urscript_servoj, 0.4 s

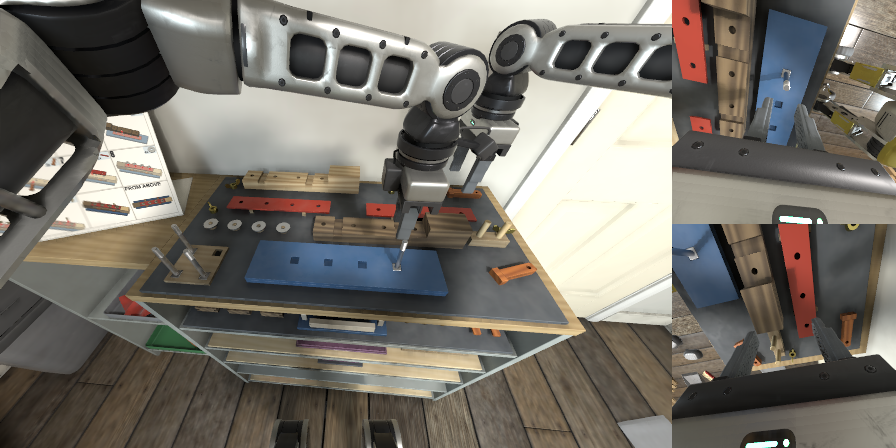R joints 111 42 -110 79 106 -88 128, 519 -262 164, 0 0 -100, 100 -7 0, 70. L joints 113 -7 -105 78 116 -79 -15, 390 -112 152, 0 0 -100, -100 8 0, 30. Torso joints 405. Base. Head 0 45. Camera 121 0 421, 71 0 -71, 0 -100 0
servoj([1.9409, 0.7363, -1.9153, 1.3846, 1.8572, -1.5332, 2.2356]) # right
rq_move(93) # right
servoj([1.9703, -0.1306, -1.8262, 1.3596, 2.0308, -1.3744, -0.2537]) # left
rq_move(186) # left
set_torso([0.405])
set_base([0.000, 0.000, 0.0000])
set_head([-0.0014, 0.7857])

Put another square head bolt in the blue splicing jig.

servoj([1.9396, 0.7379, -1.9160, 1.3871, 1.8560, -1.5309, 2.2364]) # right
servoj([2.0434, 0.2126, -1.8206, 1.6877, 2.0212, -1.3934, -0.2714]) # left
set_torso([0.406])
set_base([0.000, 0.000, -0.0001])
